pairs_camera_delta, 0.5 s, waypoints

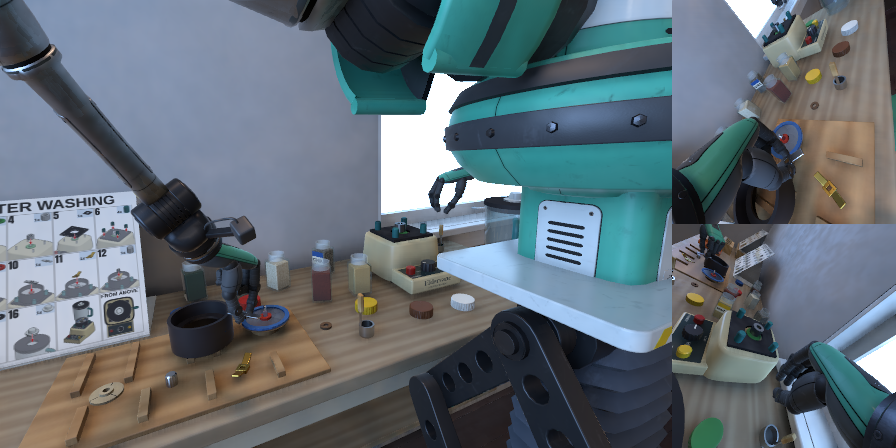R 311 -46 958, -23 94 25, -97 -24 0, 10, tips 15 35 124, 21 59 125, 4 60 125, -12 60 122, -27 62 109. L -154 146 552, 3 97 24, -38 23 -90, 3, tips 16 -34 125, 15 -61 126, 7 -44 65, -10 -42 58, -21 -41 52. Base. Camera 343, -3 -97 -24

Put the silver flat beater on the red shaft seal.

R: position x=+0 y=+0 z=+0 grip=+1 thumb thumb_x=+0 thumb_y=+0 thumb_z=+0 index index_x=+0 index_y=+0 index_z=+0 middle middle_x=+0 middle_y=+0 middle_z=+0 ring ring_x=+0 ring_y=+0 ring_z=+0 little little_x=+0 little_y=+0 little_z=+0 | L: position x=+11 y=-9 z=+34 rotation rx=-0.7 ry=-15.4 rz=-3.8 grip=-3 thumb thumb_x=+1 thumb_y=-9 thumb_z=-3 index index_x=+1 index_y=+8 index_z=-3 middle middle_x=+0 middle_y=+0 middle_z=+0 ring ring_x=+0 ring_y=+0 ring_z=+0 little little_x=+0 little_y=+0 little_z=+0 | base forward=+0 left=+0 turn_left=+0.0
